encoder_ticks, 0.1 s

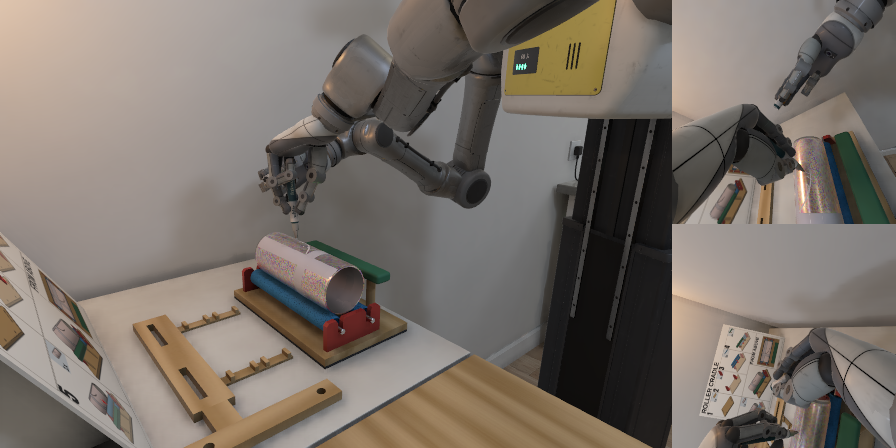R joints -8 16 -14 131 24 -50 107, 545 -163 210, 47 88 -5, 73 -42 -53, 4, tips 17 40 134, 26 60 135, 7 60 136, -11 46 60. L joints 72 36 -94 123 24 -64 72, 522 -57 182, 12 5 -99, -68 73 -4, 1, tips 17 -41 133, 26 -58 135, 6 -59 136, -11 -47 60. Torso joints 823. Base. Camera 633 617 351, -25 -93 -28, -97 26 1
1958,2234,1889,3543,2321,1477,3271,4,17,40,134,26,60,135,7,60,136,-11,46,60,2869,2457,977,3449,2326,1325,2868,1,17,-41,133,26,-58,135,6,-59,136,-11,-47,60,823,0,0,2048

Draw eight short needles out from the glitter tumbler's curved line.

1958,2234,1889,3543,2321,1477,3271,0,13,48,132,25,57,134,7,52,132,-11,46,60,2870,2462,982,3443,2341,1341,2863,0,18,-49,130,25,-53,133,6,-53,133,-11,-47,60,823,0,0,2048
